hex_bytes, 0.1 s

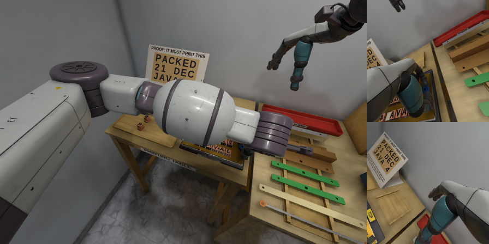R 343 236 459, 0 100 0, -5 0 100, 119, tips 21 -14 152, 30 130 154, 6 130 154. L 224 461 307, 0 100 0, -19 0 -98, 8, tips 23 -37 134, 28 -76 136, 9 -55 95. Base. Head -3 46. Camera 489, 0 72 70, 100 0 0

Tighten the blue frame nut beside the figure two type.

800800800800800800000800800800800800800800800800800800800800800800FFF7EA7F8800811803801800800800800800800800800
